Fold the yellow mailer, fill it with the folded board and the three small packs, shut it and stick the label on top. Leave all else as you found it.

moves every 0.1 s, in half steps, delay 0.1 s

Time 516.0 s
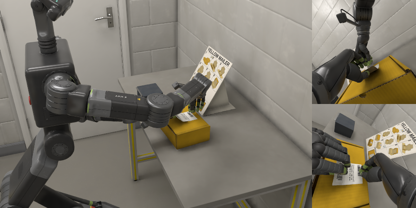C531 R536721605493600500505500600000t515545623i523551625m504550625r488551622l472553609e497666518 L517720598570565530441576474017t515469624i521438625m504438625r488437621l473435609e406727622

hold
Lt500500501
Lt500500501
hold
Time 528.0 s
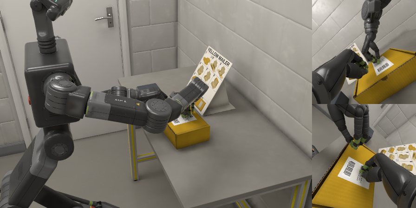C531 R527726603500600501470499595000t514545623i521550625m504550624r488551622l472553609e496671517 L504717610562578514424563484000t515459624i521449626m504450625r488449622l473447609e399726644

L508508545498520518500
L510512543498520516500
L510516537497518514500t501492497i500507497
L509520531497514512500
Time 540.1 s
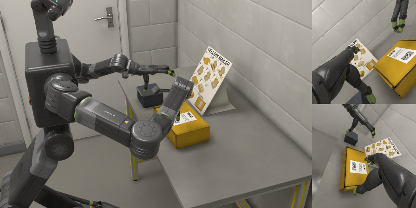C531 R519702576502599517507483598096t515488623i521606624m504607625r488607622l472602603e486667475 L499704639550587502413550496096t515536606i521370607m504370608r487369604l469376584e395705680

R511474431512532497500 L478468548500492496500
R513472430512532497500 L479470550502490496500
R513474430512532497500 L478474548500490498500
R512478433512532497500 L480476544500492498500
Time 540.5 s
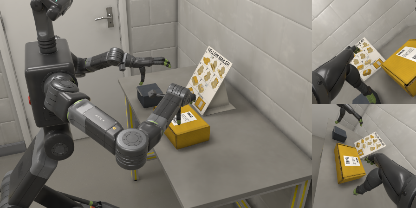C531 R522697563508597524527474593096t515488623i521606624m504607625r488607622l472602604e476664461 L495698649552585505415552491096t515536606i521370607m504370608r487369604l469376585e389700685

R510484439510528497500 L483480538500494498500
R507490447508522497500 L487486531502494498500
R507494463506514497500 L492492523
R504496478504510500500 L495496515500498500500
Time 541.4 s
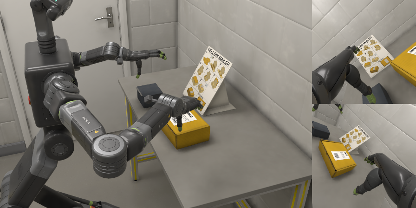C531 R525693547517594530548466581096t515488623i521606624m504607625r488607622l472602603e464659448 L491693659553584508417554486096t515536606i521370607m504370608r487369604l469376585e383694689

R500498502
R502498502 L500500502
hold
hold
hold
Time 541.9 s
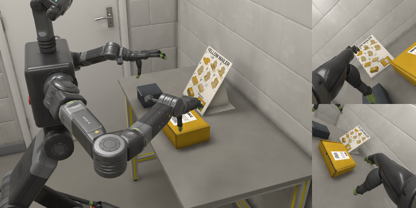C531 R525693547517594530548466581096t515488623i521606624m504607625r488607622l472603603e464659449 L491693659553584508417554486096t515536606i521370607m504370608r487369604l469376585e383694689

hold
hold
hold
hold
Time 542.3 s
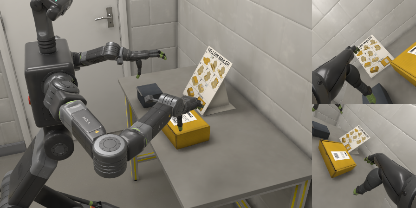C531 R525693547517594530548466581096t515488623i521606624m504607625r488607622l472603603e464659449 L491693659553584508417554486096t515536606i521370607m504370608r487369604l469376585e383694689

hold
hold
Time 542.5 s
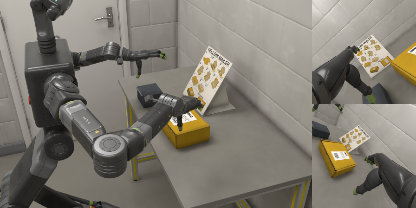C531 R525693547517594530548466581096t515488623i521606624m504607625r488607622l472603603e464659449 L491693659553584508417554486096t515536606i521370607m504370608r487369604l469376585e382694689

hold
hold
hold
hold
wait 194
done
